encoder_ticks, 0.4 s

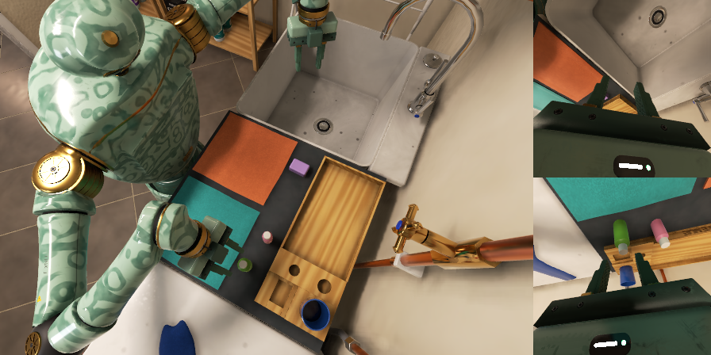R joints 98 58 -63 131 115 -123 111, 503 -240 125, 49 -2 -87, 2 100 -1, 45. L joints 123 67 -78 114 156 -129 43, 454 298 189, 10 -15 -98, 82 57 0, 45. Torso joints 202. Base. Camera 603 -226 745, -18 30 -94, 90 44 -3
3168,2703,1326,3541,3362,645,3313,45,3453,2810,1159,3348,3827,585,2534,45,202,0,0,2048

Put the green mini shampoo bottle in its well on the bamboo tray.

3149,2698,1326,3534,3336,655,3303,37,3453,2810,1159,3347,3827,585,2534,45,202,0,0,2048
